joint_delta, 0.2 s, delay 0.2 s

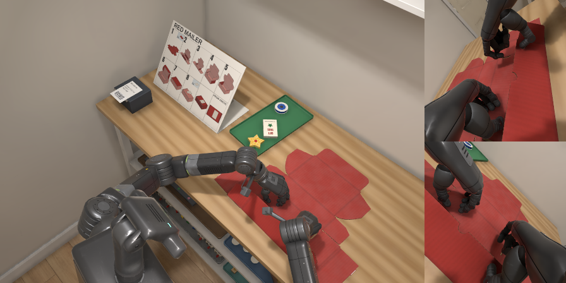R joints 78 30 -65 100 46 -81 46, 578 -77 838, 0 0 -100, 96 27 0, 28, tips 16 17 107, 16 76 107, 6 44 74, -10 40 66, -21 39 60. L joints 69 26 -50 87 62 -71 -5, 597 67 818, 3 -3 -100, -64 77 -4, 19, tips 14 -31 124, 21 -65 125, 4 -65 125, -12 -65 122, -28 -67 110. Torso joints 180. Base. Camera 15 -392 2045, 36 51 -78, 81 -58 -1

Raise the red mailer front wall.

R484483488447482537480498t499502499i500500500m500500500l501500500 L484502495493496513492518t504518503i500500500m500501500r500500500l500500500 T498 B500500500
